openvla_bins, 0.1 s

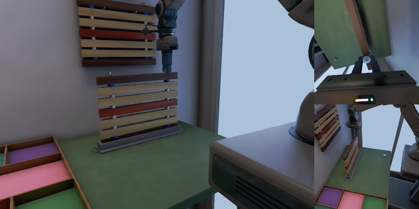R 40 -146 845, 2 98 21, -38 -19 90, 24. Base. Camera 315, -1 -98 -21

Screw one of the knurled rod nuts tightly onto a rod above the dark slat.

128 128 128 128 130 128 0 128 128 128
